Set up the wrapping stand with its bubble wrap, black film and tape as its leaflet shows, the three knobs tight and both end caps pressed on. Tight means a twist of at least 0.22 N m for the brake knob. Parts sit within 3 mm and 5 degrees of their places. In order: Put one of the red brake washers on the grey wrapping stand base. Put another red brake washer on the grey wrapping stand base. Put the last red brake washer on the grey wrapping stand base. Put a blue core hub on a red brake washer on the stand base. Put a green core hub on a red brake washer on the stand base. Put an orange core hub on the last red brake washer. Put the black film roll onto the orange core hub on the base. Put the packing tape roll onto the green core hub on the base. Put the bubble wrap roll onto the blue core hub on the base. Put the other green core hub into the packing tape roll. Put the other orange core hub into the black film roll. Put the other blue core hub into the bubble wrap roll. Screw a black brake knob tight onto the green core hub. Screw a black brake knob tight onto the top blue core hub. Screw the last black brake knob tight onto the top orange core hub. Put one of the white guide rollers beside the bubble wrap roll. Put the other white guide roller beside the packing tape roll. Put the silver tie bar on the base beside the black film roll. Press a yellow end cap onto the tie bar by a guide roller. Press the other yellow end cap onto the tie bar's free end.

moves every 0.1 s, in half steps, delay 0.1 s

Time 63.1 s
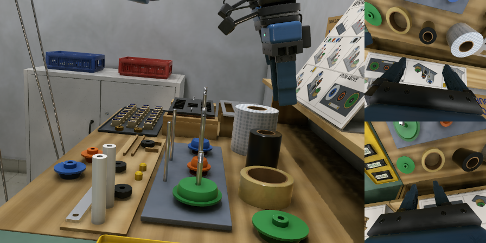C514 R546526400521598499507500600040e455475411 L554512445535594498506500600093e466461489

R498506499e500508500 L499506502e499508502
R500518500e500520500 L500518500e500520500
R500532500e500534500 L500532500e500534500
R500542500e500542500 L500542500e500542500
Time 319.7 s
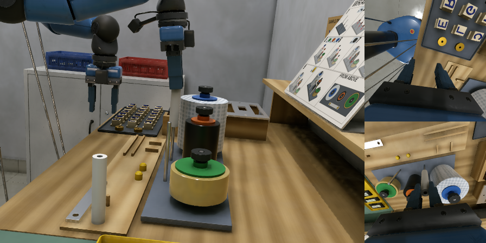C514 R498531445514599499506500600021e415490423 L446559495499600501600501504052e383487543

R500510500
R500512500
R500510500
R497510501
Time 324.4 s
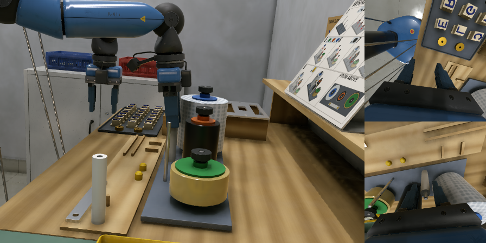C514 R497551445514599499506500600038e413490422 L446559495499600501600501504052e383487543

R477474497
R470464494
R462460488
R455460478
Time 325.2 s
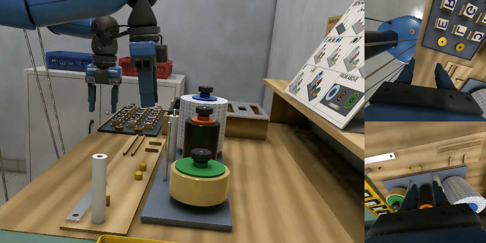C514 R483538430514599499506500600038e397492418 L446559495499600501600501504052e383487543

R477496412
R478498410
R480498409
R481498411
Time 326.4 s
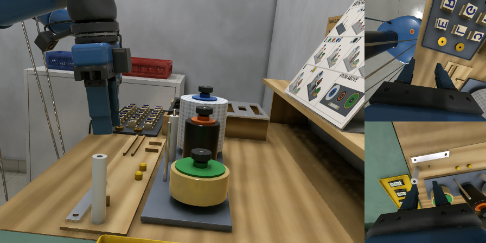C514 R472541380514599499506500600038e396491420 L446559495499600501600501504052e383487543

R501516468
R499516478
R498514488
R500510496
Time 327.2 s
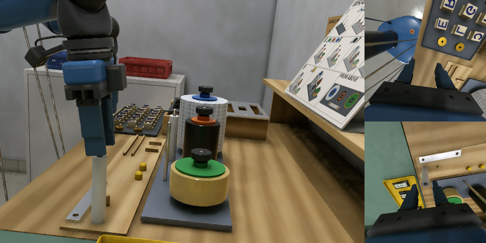C514 R472545374514599499506500600038e398492419 L446559495499600501600501504052e383487543

R499512502
R499518502500502500500
R499524502
R497524501
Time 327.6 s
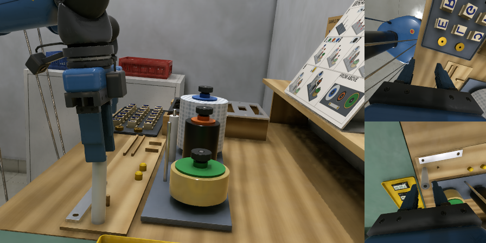C514 R472550374514599499507500600038e397492419 L446559495499600501600501504052e383487543

R498522499
R500516500
R500508500
R500504500
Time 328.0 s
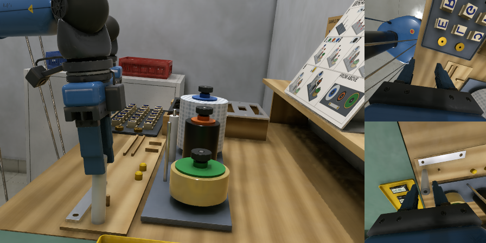C514 R472553374514599499507500600038e397492419 L446559495499600501600501504052e383487543

hold
hold
R500498500500500500462
hold
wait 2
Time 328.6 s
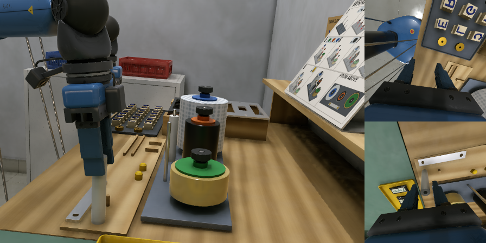C514 R472553374514599499507500600026e397492419 L446559495499600501600501504052e383487543

hold
hold
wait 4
R500496500
R500490500
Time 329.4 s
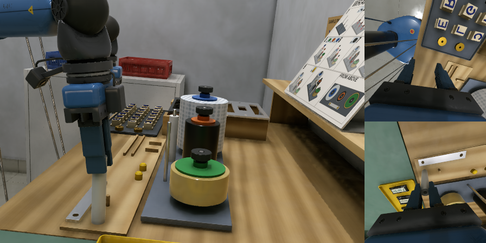C514 R472553374514599499507500600021e397492419 L446559495499600501600501504052e383487543

R499482502
R499476502
R500470500
R501464498
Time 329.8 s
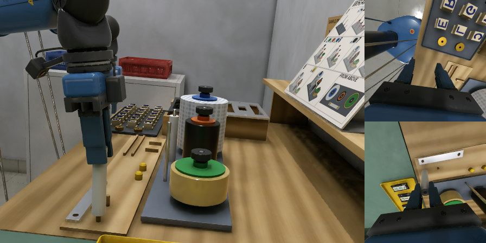C514 R472548374514599499507500600021e397492419 L446559495499600501600501504052e383487543

R502456501
R504450506
R505446513
R507446518
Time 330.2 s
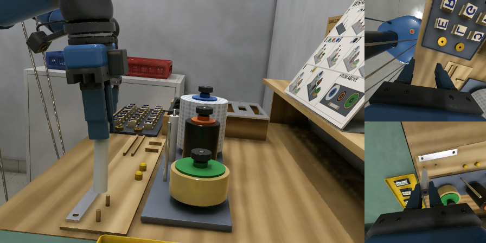C514 R473537376514599498507501600021e398492419 L446559495499600501600501504052e383487543

R511450524
R513456530
R515462535
R516466539
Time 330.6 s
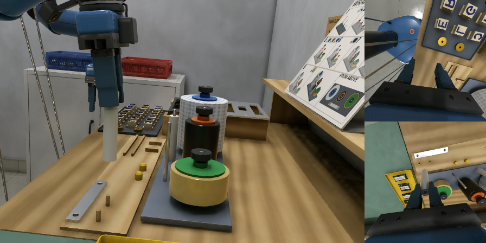C514 R475527382514599498507501600021e399492418 L446559495499600501600501504052e383487543

R517470542
R519472543
R522474544
R524478545
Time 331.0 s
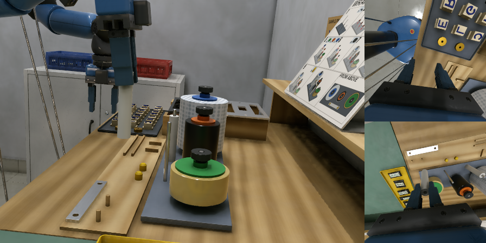C514 R480521392514599498507501600021e401492417 L446559495499600501600501504052e383487543

R527480544
R527482544
R529486545
R529490545
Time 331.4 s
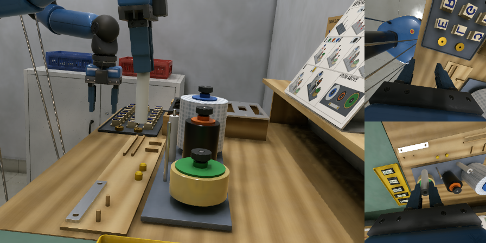C514 R486517402514599498507501600021e406491417 L446559495499600501600501504052e383487543

R530494546
R532498542
R531500535
R529498528
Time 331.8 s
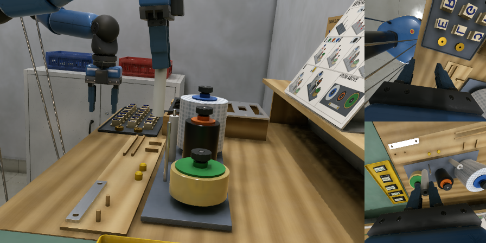C514 R493516411514599498507501600021e412491417 L446559495499600501600501504052e383487543

R523498518
R517500512
R508506506
R499510502
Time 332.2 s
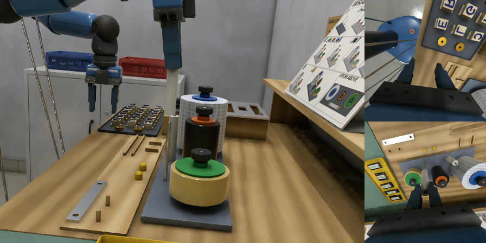C514 R497517414514599499507500600021e415490417 L446559495499600501600501504052e383487543

R496512500
R498512499
hold
hold
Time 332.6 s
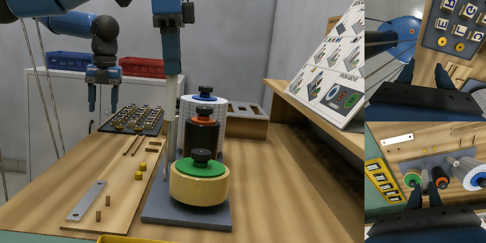C514 R496519414514599499507500600021e414490417 L446559495499600501600501504052e383487543

hold
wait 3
R499502502
hold
R500504500
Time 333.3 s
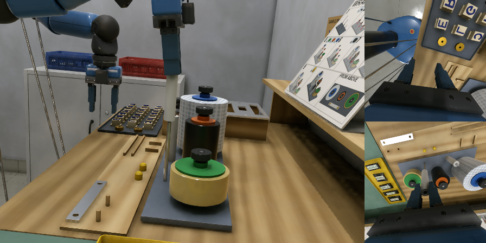C514 R496519414514599499507500600021e414490417 L446559495499600501600501504052e383487543

R500504500
R500504500
R500504500
R500506500
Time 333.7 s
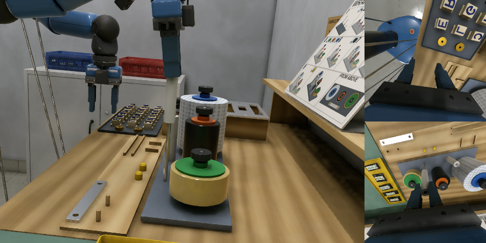C514 R496521414514599499507500600021e413490417 L446559495499600501600501504052e383487543

R500508500
R500508500
R500508500
R500510500
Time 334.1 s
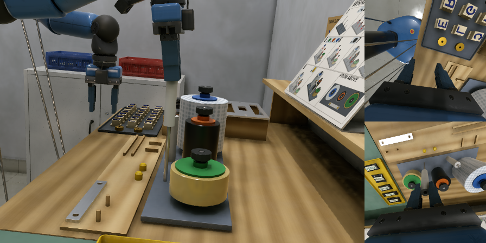C514 R496522414514599499507500600021e413491417 L446559495499600501600501504052e383487543

R500510500
R499510502
R501510503
R502510501
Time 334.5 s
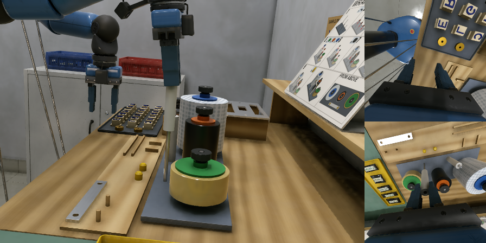C514 R496525414514599498507501600021e412491418 L446559495499600501600501504052e383487543

R500510500
R498510499
R498510499
R500510500
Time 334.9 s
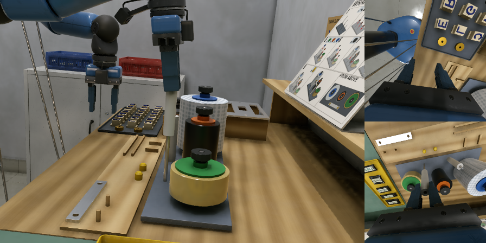C514 R496527414514599499507500600021e411491418 L446559495499600501600501504052e383487543

R500510500
R500510500
R500510500
R498510499
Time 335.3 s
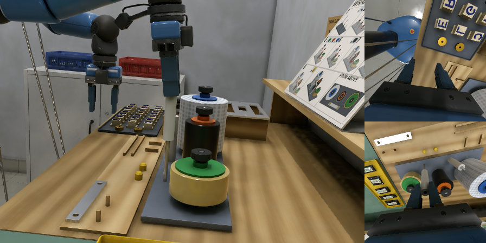C514 R497530414514599499507500600021e411491418 L446559495499600501600501504052e383487543

R498510499
R498510499
R500510500
R500510500
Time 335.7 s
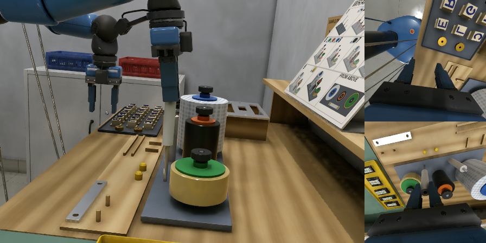C514 R496532414514599499507500600021e410491418 L446559495499600501600501504052e383487543

R500510500
R500510500
R500510500
R499510502
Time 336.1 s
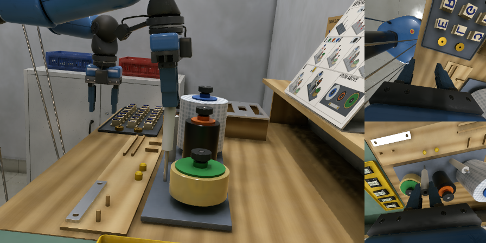C514 R496535414514599499507500600021e410491418 L446559495499600501600501504052e383487543

R499510502
R500510500
R500510500
R500510500
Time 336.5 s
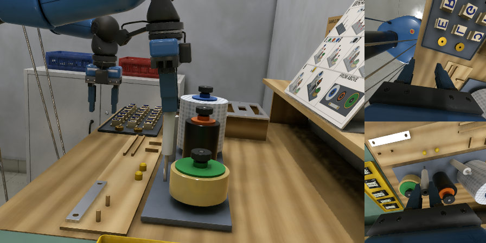C514 R496537414514599499507500600021e409491418 L446559495499600501600501504052e383487543

R500510500
R500510500
R500510500
R500510500
